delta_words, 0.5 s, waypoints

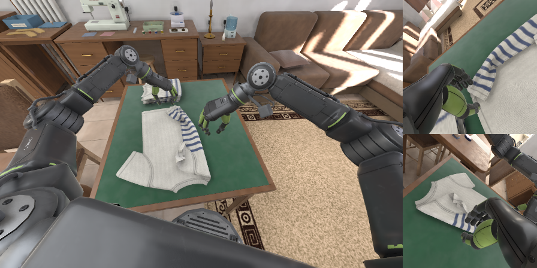R 49 375 304, -4 100 -1, -99 -4 -11, 23, tips 15 27 124, 21 63 125, 4 66 125, -13 67 122, -28 68 109. L -160 417 511, -3 100 0, -98 -3 -17, 43, tips 15 -18 124, 21 -76 125, 4 -76 125, -12 -76 122, -28 -78 109. Base. Head 14 52. Camera 1244, 1 79 61, 100 -2 0

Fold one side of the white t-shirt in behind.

R left 50 down 40 near 24 tipnear 1 ccw 6 tipleft 8 close 11t500509498i500494499m500494499r500495500l500495500 L right 9 down 18 away 14 tipaway 1 cw 3 tipright 4 open 3t500502500i500498500m500498500r500498500l500499500 B500500500
